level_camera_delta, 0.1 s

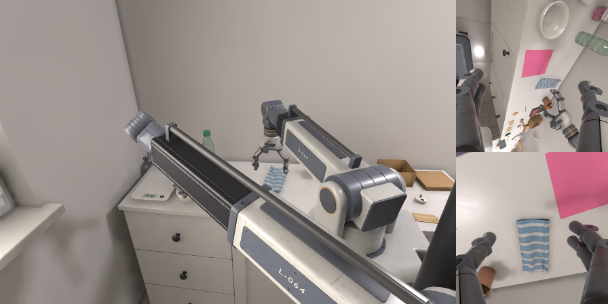R 145 551 922, 0 100 1, -93 0 37, 101, tips 0 -60 146, 12 58 147, -12 59 147. L -154 439 728, 29 83 47, -8 -47 88, 126, tips 0 75 145, 12 -74 147, -12 -74 147. Camera 1478, -2 46 89, 100 5 0

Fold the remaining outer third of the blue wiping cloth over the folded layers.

R496488488500499500525t500485500i500515500m500515500 L500500500
